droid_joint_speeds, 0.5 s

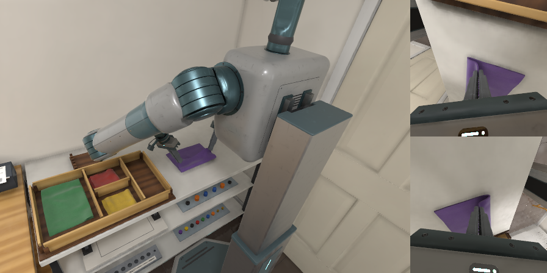R joints 64 47 -111 92 105 -41 -39, 464 -213 42, -20 46 -86, -89 27 36, 3. L joints 45 27 -83 90 76 -59 -14, 464 6 37, -21 -46 -86, 89 27 -36, 4. Torso joints 929. Base. Camera -319 550 855, 62 -56 -56, -60 -79 12

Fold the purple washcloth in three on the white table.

[-0.04, -0.04, 0.05, -0.13, 0.14, -0.09, -0.02, 0.96, -0.01, -0.04, 0.04, -0.13, 0.13, -0.03, -0.02, 0.95, 0.000, 0.000, 0.000, 0.000]
